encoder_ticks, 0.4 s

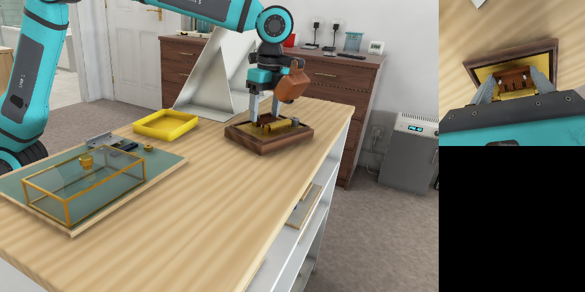R joints -17 19 84 0 77 43, 814 224 61, 0 0 -100, 44 90 0, 71. Camera 1044 -549 334, -38 82 -42, 90 44 5
1859,2265,3001,2045,2923,2539,71

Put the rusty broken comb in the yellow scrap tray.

1858,2261,2986,2046,2942,2539,64
